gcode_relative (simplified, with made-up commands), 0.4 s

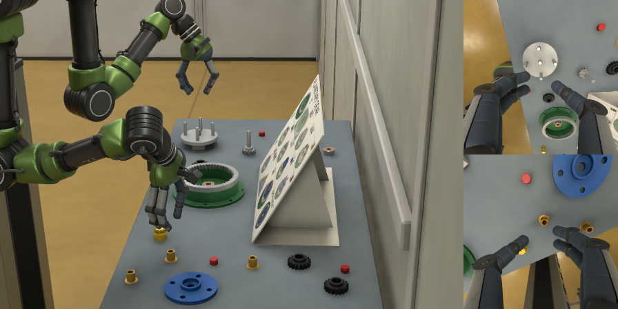R 373 -191 98, 0 1 -100, -34 -94 -1, 36, tips 0 -27 146, 12 26 146, -12 26 146. L 305 438 174, 0 0 -100, 100 -9 0, 32, tips 0 25 145, 12 -24 146, -12 -24 146. Base. Camera 748 -1570 852, -16 91 -39, 99 16 -2

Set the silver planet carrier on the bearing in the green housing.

T1 G91 G1 X0.6 Y-1.4 Z-26.2 A0.0 B0.0 C0.0 S36.0
